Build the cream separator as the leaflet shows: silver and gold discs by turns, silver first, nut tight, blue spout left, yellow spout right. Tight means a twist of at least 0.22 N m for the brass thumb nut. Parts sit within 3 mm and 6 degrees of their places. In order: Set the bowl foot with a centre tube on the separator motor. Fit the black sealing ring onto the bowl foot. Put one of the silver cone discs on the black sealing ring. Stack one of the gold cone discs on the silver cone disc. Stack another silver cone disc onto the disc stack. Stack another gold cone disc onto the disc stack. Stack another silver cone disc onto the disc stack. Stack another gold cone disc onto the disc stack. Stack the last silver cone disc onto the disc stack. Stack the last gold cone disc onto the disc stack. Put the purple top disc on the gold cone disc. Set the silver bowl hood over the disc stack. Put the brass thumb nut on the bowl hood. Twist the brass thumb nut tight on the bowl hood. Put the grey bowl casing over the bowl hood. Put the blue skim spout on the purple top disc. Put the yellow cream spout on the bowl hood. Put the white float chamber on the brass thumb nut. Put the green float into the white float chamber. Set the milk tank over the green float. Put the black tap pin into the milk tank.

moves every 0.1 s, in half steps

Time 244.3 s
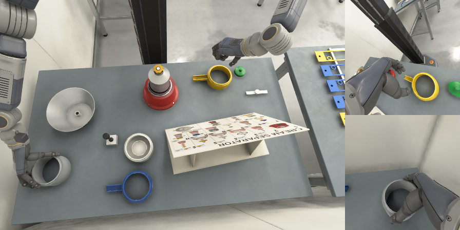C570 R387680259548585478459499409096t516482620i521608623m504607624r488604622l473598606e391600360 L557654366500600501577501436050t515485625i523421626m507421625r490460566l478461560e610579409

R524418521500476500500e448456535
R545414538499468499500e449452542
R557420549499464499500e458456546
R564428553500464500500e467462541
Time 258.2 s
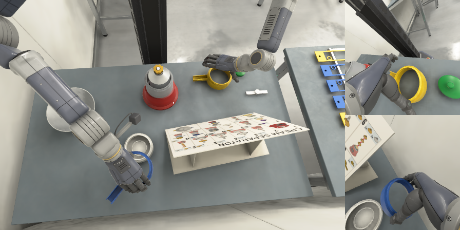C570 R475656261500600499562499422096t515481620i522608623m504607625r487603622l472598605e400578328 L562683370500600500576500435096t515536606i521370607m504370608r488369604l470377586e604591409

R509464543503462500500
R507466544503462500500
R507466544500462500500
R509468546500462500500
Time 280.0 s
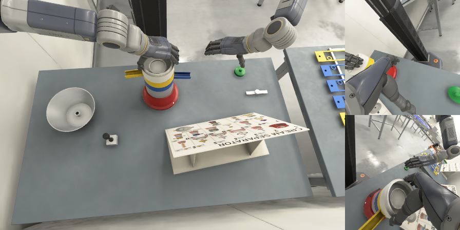C570 R492635349499600501589500545096t516479618i521604625m504604626r487601622l472598606e394570329 L558654367500600499586499448096t515527614i521378614m504378616r488378612l471382591e612577414

R501500504
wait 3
Lt500501500i500501501
Lt500498502i501504503m501502501r500509503l500501501
Lt502493505i502510507m501507505r499539504l501518512
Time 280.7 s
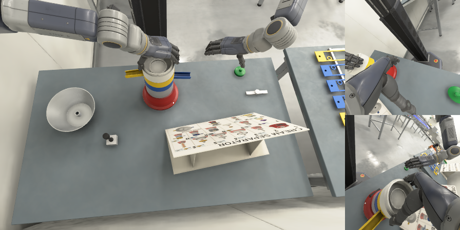C570 R492635350499600501589500545096t516479618i521604625m504604626r487601622l472598606e395570329 L558654367500600499586499448096t515527615i521380615m504379616r488380613l471382591e612577414

Lt498487508i503513509m502512508r501574480l505558510
Lt500488507i502509506m502513508r502568455l507575482
Lt502492504i501507504r503537452l506555457
Lt501496502l503521461
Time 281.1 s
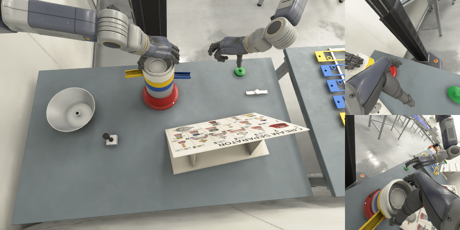C570 R492635350499600501589500545096t516479618i521604625m504604626r487601622l472598606e395570329 L558654367500600499586499448096t515514622i524392623m506393625r489459575l478460579e612577414

Ll500501483
Lt499500500l501500498
Rt500506502i499490502m501497500r500498501l500501500 L514506506500498500500t499492501i500508500m500508500l501500497
Rt500499500i500499500m500499500r500499500l500501500 L536518516500496500500t499484501i500512500m500512500
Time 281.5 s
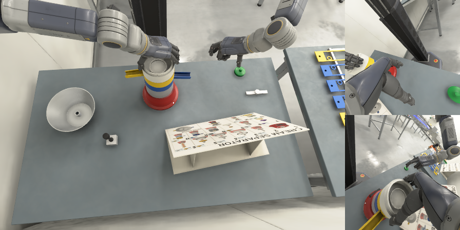C570 R492635350499600501589500545096t516479618i521604625m504605626r487601622l472598605e395570329 L559654367500600499586499449096t515510624i524398625m506396625r490460566l479461562e612577415

R500498503t500498499i500501500m500502500r500502500 L557530524500496500500t500485501i500511500m500512500
R500496503t499498498i500503499m500503499r500503500l500502499 L572540530500494500500t500488500i500511500m500512500e501498537
R500482503t500498498i500504499m500504498r500505499l500504498 L579546531500494500500t500488500i500513500m500512500
R499458501t499495496i500511494m500511493r500512494l500510494 L579550531501494499500t500486500i500512500m500512500
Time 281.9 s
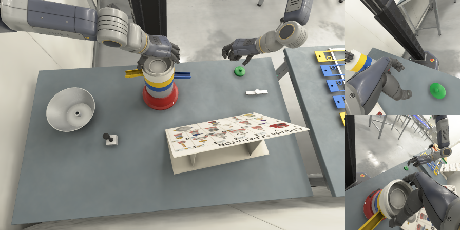C570 R492633350499600501589500545096t516475616i521607623m504608625r487604622l472600605e395570329 L574663373500600499588500452064t515492624i524415625m506412625r490460566l479461560e611578423

R499450493500500497500t499494495i500514491m500514491r500514492l500518487 L572558530501494499500t500489500i500511500m500512500
R501460477498502491500t499497497i500512492 L562568528500494500500t500497500i500505500m500505500
R505486455495506486500t500501500i500509493r500509494 L544564519500496500500t500498500i500504500m500505500
R507518430493510480500t500501501i500502497l499504496e478528533 L523548511t500500499m500502500e492518488
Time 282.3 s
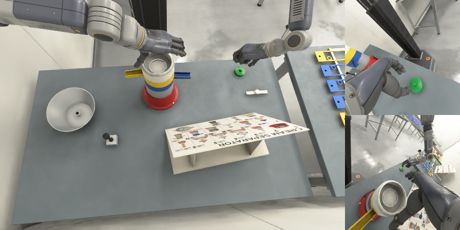C570 R493626344505600499590496543096t515471613i521622615m504621616r487619614l472617593e391568331 L588677379499600500590501456045t515483625i524425625m506423625r490460566l479461560e608584426

R509542417490512477500t500501501e482546537 L508530503500498497500t501491499i500505500m500505499r500500498l500499499
R509554414489512475500e491562541 L501516501t500498500i500502500m500502500r500500499l500499500
R509560417489512475500e500572543 L499508501t500491499i500505499m500505499r500500498l500500499
R509564420489514475500e509576543 Lt499503500i500498500m500499500r500500501l500500501
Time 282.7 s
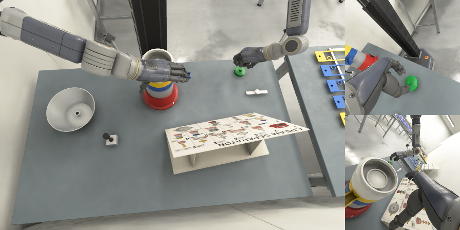C570 R497637325523597491591482536096t515472614i521621614m504621616r487622611l472617593e389581340 L589681379500600500590500457035t515477624i524429625m506427625r490460565l479461559e608585425

R510564424487516477500 Lm500499500
R510564424487516477500 Lt500505501
R508558434488512481500
R506544449489510485500
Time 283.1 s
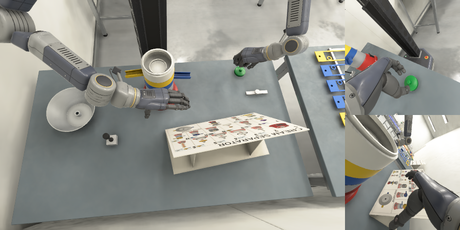C570 R500650308538590480591468528096t515472614i521621614m504621616r487622611l472617593e395598350 L589682379500600500590500457040t515481624i524426625m506426625r490460566l479461560e608586425

R505528469493508490500
hold
hold
R499498501
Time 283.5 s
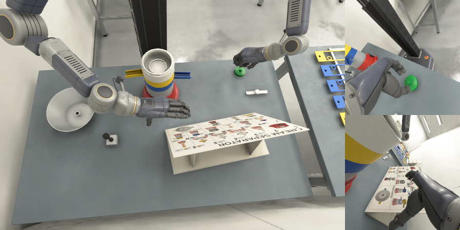C570 R501654304541588476590465525096t515472614i521621614m504621616r487622611l472617593e398603353 L590682379500600500590500457040t515481625i524426625m506426625r490460566l478461560e608586425

hold
L499508501t500494500i500505500m500504500
L496528501
L494536500t500494500i500505500m500504500
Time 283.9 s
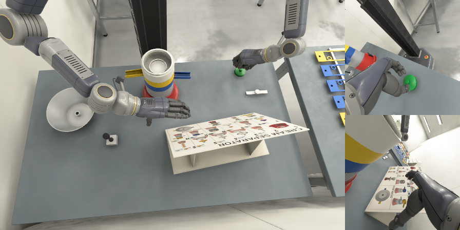C570 R501654303541588476590465525096t515472614i521621614m504621616r487622611l472617593e398603353 L589686379500600500590500457031t515476625i524431625m506430625r490460566l479461560e607587424

L496532501t500495500i500505500m500504500
L499522501t500495500i500505500m500504500
Lt500495500i500505500m500504500
Lt500495500i500505500m500504500
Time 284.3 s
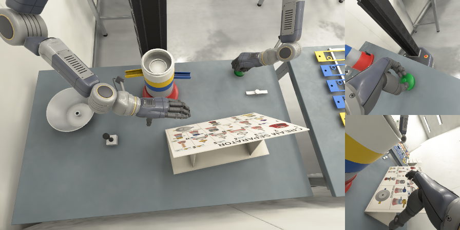C570 R501654303541588476590465525096t515472614i521621614m504621616r487622611l472617593e398603353 L589690379500600500590500457020t515470625i524437626m506434625r490460566l479461560e605591422

Lt500496500i500505500m500504500
Lt500495500i500506500m500504500
Lt500495500i500506500m500504500
Lt500495500i500506500m500504500
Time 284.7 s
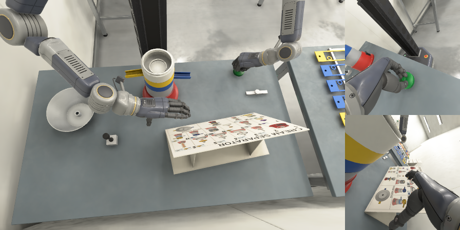C570 R501654303541588476590465525096t515472614i521621614m504621616r487622611l472617593e398603353 L589689379500600500590500457009t515465625i524443626m506439625r490460566l478461560e605591422

Lt500495500i500506500m500505501
Lt500500499i500501499m500505500
L499500501t500495498i499503498m500501499
Lt501489496i499504498m500502497r500500498l500500498
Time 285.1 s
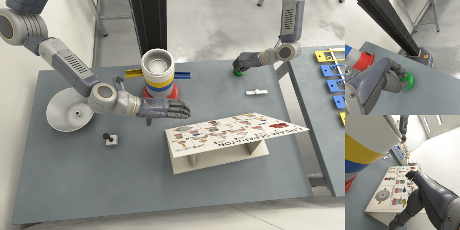C570 R501654303541588476590465525096t515472614i521621614m504621616r487622611l472617593e398603353 L589689379500600500590500457006t515465625i524445625m506441625r490460566l478461560e605591422

Lm500501498r500500497l501500497
Lm500503499
Lt501492498m500504499r500500497l501499497
Lt501493498r500500497
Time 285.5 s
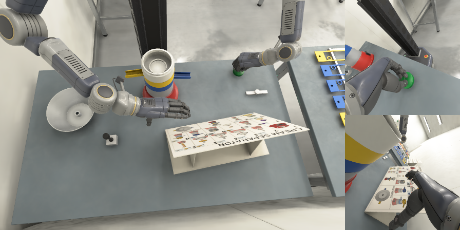C570 R501654303541588476590465525096t515472614i521621614m504621616r487622611l472617593e398603353 L589690379500600500590500457005t515462624i524446626m507440625r490460562l479460556e605591422

L496482501l500500498
L494454500m499504498r500500497l500500498e515472514
L485430498e520460520
L466416492r500499497l500499498e520458520
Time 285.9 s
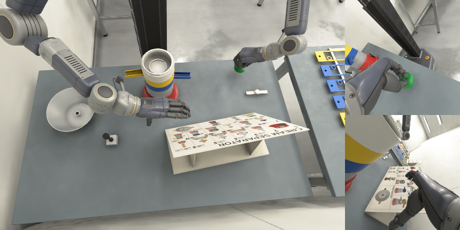C570 R501654303541588476590465525096t515472614i521621614m504621616r487622611l472617593e398603353 L586678378500600500590500457005t515462624i524446625m506441625r490460559l479460554e608585425

L450412486e518462511
L439416482t501491497i498505498m500505498l500499498e514468504
L432422481t501489497r500499499e510474493
L426428480e509478484
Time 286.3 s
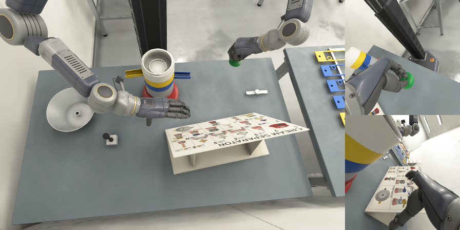C570 R501654303541588476590465525096t515472614i521621614m504621616r487622611l472617593e398603353 L573660374501600500590499457004t515462624i524446625m506441625r490459557l478459552e611578426

L423432480t501491497r499499499e508484476
L422434479t501493498i499504499m500504498r499499499e506488471
L421436477e505490463
L419438478e503490452
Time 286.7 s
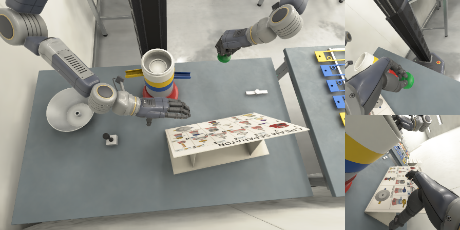C570 R501654303541588476590465525096t515472614i521621614m504621616r487622611l472617593e398603353 L556646369501600500590499457005t515462624i524446626m506441625r490458556l478458551e613575419

L418440477t501492497e500492443
L418442477500498503500e495492437
L416444478
L413444478499500501500
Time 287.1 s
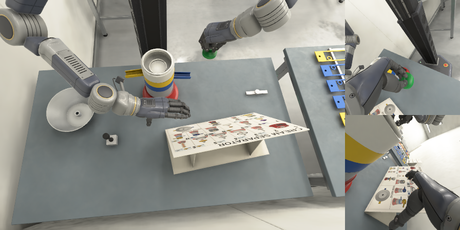C570 R501654303541588476590465525096t515472614i521621614m504621616r487622611l472617593e398603353 L537633363500600500590500457004t515462624i524446626m506441625r490458556l478458551e612573406

L412446477
L414450475m500505498e470490412
L411452475t501490497i499505498e464482409
L411454475t501489497i499506498m500506498e454484410
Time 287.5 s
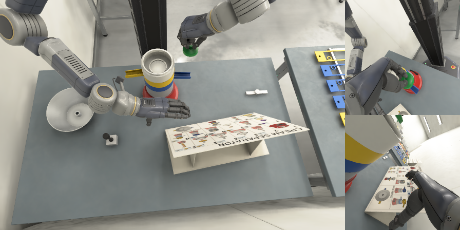C570 R501654303541588476590465525096t515472614i521621614m504621616r487622611l472617593e398603353 L518622357500600500590500457004t515462624i524446626m506441625r490458556l478458551e606570386

L408460475e445486412
L405466475t501491497i499504498m500505498r500499499e437486414
L409480476t501490497i499505498e436490426
L419498478m500506497e438496440
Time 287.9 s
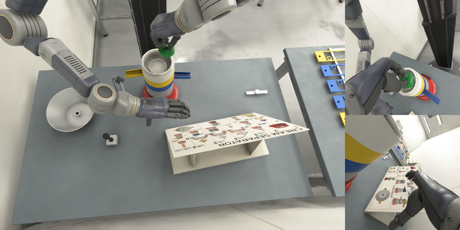C570 R501654303541588476590465525096t515472614i521621614m504621616r487622611l472617593e398603353 L498616351500600500590500457004t515462624i524446625m506441625r490457556l478458551e592567367

L440516484
L468528494i498505498
L489528499t501491497i498504499m500505498
L499518501t501492497i499503499
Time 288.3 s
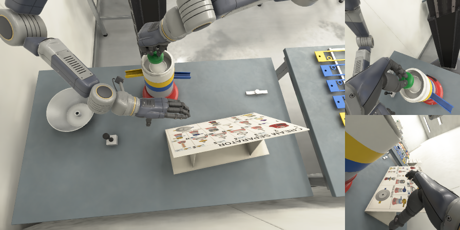C570 R500654303541588476590465525096t515472614i521621614m504621616r487622611l472617593e398603353 L491622348500600500590500457004t515462624i524446626m506441625r490457556l478458551e585569361

L500508503t501493498m500504498
hold
hold
hold
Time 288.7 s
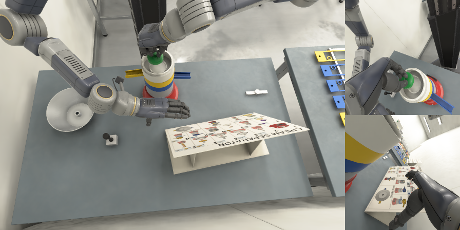C570 R500654303541588476590465525096t515472614i521621614m504621616r487622611l472617593e398603353 L491622348500600499590500457004t515462624i524447625m506441625r490457556l478458551e585570361

hold
hold
L504498504
hold
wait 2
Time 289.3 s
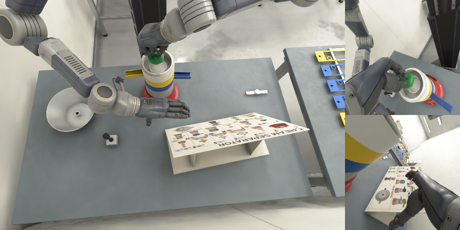C570 R501654303541588476590465525096t515472614i521621614m504621616r487622611l472617593e398603353 L491622349500600499590500457004t515462624i524447625m506441625r490457556l478458551e585570362

L501500501501500499500
L503500500503500497500
L503500500503500497500
L503500500503500497500
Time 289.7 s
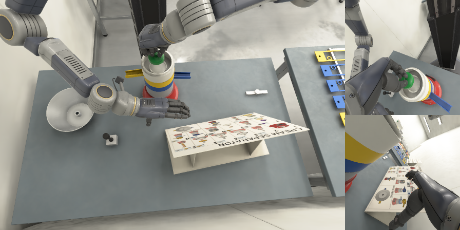C570 R501654303541588476590465525096t515472614i521621614m504621616r487622611l472617593e398603353 L491622348501600502590499457004t515462624i524447625m506441625r490457556l478458551e584570361

L504502502503500497500
L503502503502500496500
L503502503502500496500
L503502500503500497500
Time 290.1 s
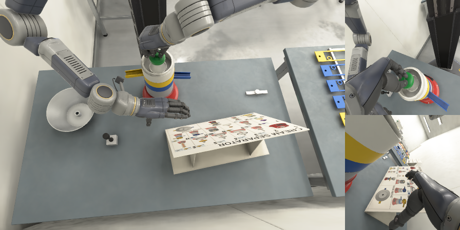C570 R501654303541588476590465525096t515472614i521621614m504621616r487622611l472617593e398603353 L492623348504600504590498457004t515462624i524447625m506441625r490457556l478458551e584570360

L503502500
L503504503501500499500
L503508503
L500514503
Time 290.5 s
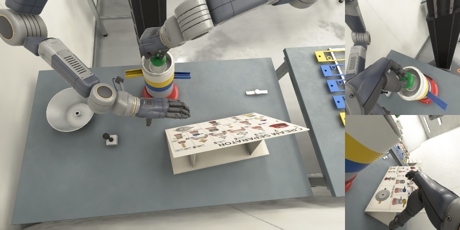C570 R501654303541588476590465525096t515472614i521621614m504621616r487622611l472617593e398603353 L492625348505600505590498457004t515462624i524447625m506441625r490457556l478458551e583570360

L500528503e499508501
L503540503
L501540501
L500534503
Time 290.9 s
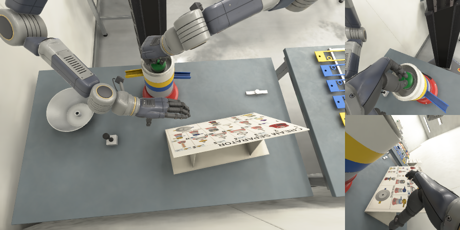C570 R501654303541588476590465525096t515472614i521621614m504621616r487622611l472617593e398603353 L492633348505600505590498457004t515462624i524447625m506441625r490457556l478458551e582573361

L500518503
hold
L503500503
hold
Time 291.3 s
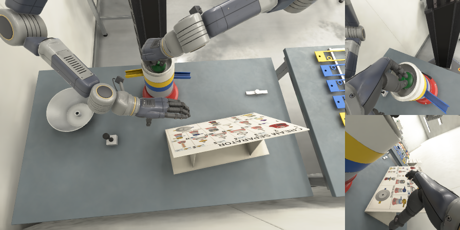C570 R501654303541588476590465525096t515472614i521621614m504621616r487622611l472617593e398603353 L492634348505600505590498457004t515463624i524447625m506441625r490457556l478458551e582575361

R501494501 Lt501494498i499502499m500503499r500500501
R506472486e499482474 L500498503t500498500i500501500m500501500r500501500
R512444471e500470457 L500496503t500501500i500499500m500499500r500500499
R515424457499500499500e500462449 Lt500502500i500498500m500498500r500500499
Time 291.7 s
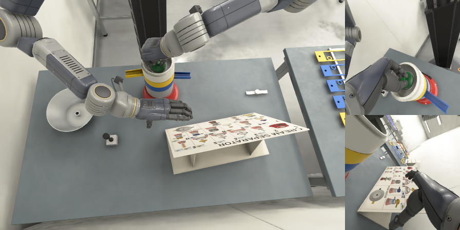C570 R502646299541588476590465525096t515472614i521621614m504621616r487622611l472617593e397599348 L492634348505600505590498457007t515464625i524446626m506439625r490457556l478458551e582575361

R518412451e505458445 L501492501t500503500i500496500m500497500
R520406450499502499500e507456445 L500472500t500504500i500495500m500496500
R518410451e510456448 L501452499t500512500i500486500m500488500r500501502l500501502
R515426463497502497500e509462459 L509446489498496504500t500519500i500479500m500481500r500502506l501502505
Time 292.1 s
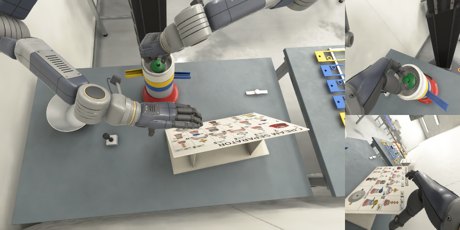C570 R506626287542587475590464525096t515472614i521621614m504621616r487622611l472617593e399589336 L493627347504600505591498458024t515472625i524435626m506430625r490458557l478459552e583572361

R511446474 L523452477498492507500t500522500i500477500m500478501r500501505l500501504
R506472486 L544472456497488511500m500487500e535500527
L560494438495486512500m500497500r500502503l500500502e540510536
L568516432494486514500r500502503e535520539
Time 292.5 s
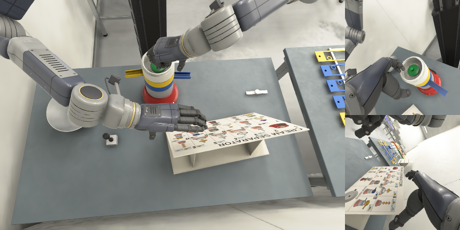C570 R507621284542587474590464525096t515472614i521621614m504621616r487622611l472617593e400585332 L503623336496600501594505466060t515490625i524416626m506415625r490460563l478460556e590571366

L568528432492486512500r500501503
R500498503 L563538436492484512500l501500502
L560546441492484512500r500499502
L557556444491484511500e504540529
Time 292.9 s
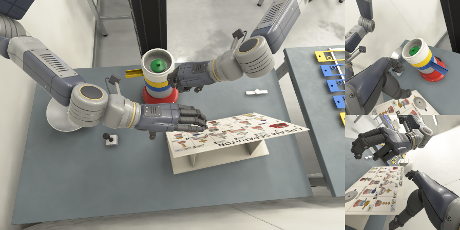C570 R507621284542587474590464525096t515472614i521621614m504621616r487622611l472617593e400586333 L516632321486599495597513477060t515491625i524416626m506416625r490460565l479460558e594579374

L551566449491484511500l500501501e499538523
L542576463491486511500e492544524
L531580472491486511500e486550526
L519570486492488509500e485544522
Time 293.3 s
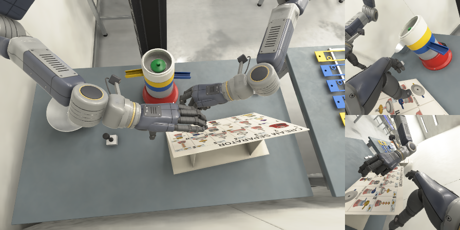C570 R507621284542587474590464525096t515472614i521621614m504621616r487622611l472617593e400586333 L524649312478597487597520487060t515491625i524416626m506416625r490460566l478461559e593589380

L507550496494490505500
L501526501
hold
hold
hold
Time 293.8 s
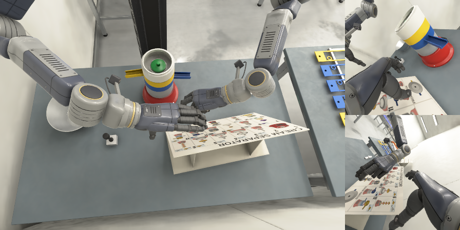C570 R507621284542587474590464525096t515472614i521621614m504621616r487622611l472617593e400586333 L525654312478596484597521490060t515491625i524416626m506416625r490460566l478461559e591594383

hold
hold
L499498501
R501498504
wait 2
L500498503
hold
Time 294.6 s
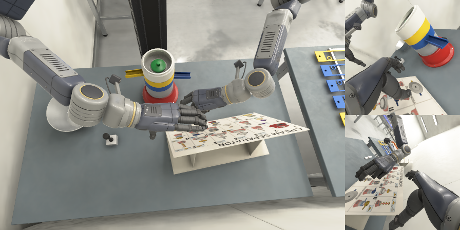C570 R507621285542587474590464525096t515472614i521621614m504621616r487622611l472617593e400586333 L525654312478596484597521490060t515491625i524416626m506416625r490460566l478461559e591593382

B500500495
B500499485
B499499475
B499499466
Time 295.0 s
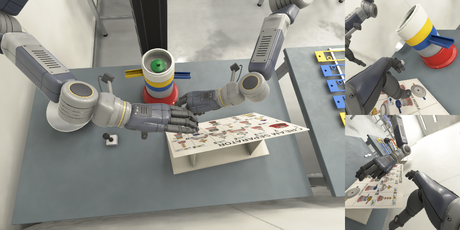C570 R500621284541587472591464520096t515472614i521621614m504621616r487622611l472617593e396586336 L519654310477596485596521484060t515491625i524416626m506416625r490460566l478461559e589593378

B499498456
B499498448
B498498441
B498498434
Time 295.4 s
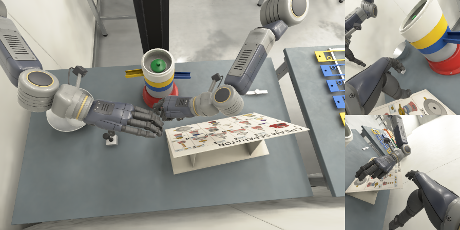C570 R475621283535587466593464504096t515472614i521621614m504621616r487622611l472617593e383586351 L498654306475596490592521468060t515491625i524416626m506416625r490460566l478461559e580593363

B498497429
B498497425
B497497422
B497498421
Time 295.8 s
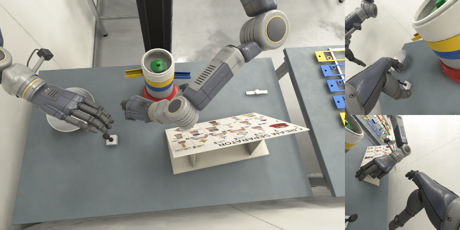C570 R442621290527587458591464483096t515472614i521621614m504621616r487622611l472617593e368586377 L470654307473596496583521448060t515491625i524416626m506416625r490460566l478461559e563593343

B498498422
B498497423
B498497426
B498497430
